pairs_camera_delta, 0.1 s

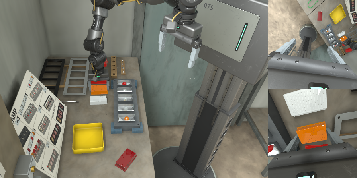R -204 -6 1418, -6 75 66, -99 5 -15, 90. L 136 -109 781, -6 75 66, -70 -50 51, 110. Base. Camera 967, 6 -75 -66

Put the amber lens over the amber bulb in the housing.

R: position x=+0 y=-8 z=-7 rotation rx=+0.0 ry=+0.0 rz=+0.0 grip=-7 | L: position x=+0 y=+0 z=+0 | base forward=+0 left=+0 turn_left=+0.0
